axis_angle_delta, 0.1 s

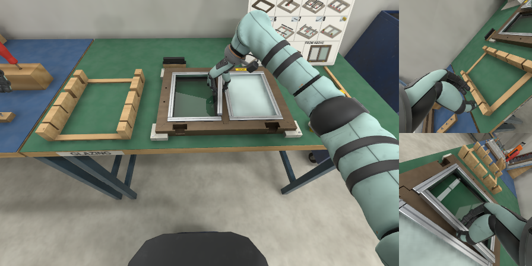R 626 -89 47, 0 -21 -98, 13 97 -20, 11, tips 13 28 104, 18 52 105, 3 53 105. L 444 403 203, 0 0 -100, -100 0 0, 24, tips 13 -21 105, 17 -58 105, 3 -58 105. Base. Camera 184 -1 430, 56 -2 -83, -3 -100 1

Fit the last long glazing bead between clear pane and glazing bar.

right position: -0.1 0.6 1.1; rotation: -0.15 0.16 0.98 3.6; gripper: 0.0; thumb: 0.1 1.1 -0.4; index: -0.1 -0.8 -0.3; middle: 0.0 -0.4 -0.1
left position: 0.0 0.0 0.0; gripper: 2.4; thumb: 0.0 0.0 0.0; index: 0.0 0.0 0.0; middle: 0.0 -0.1 0.0
base: 0.0 0.0 0.0
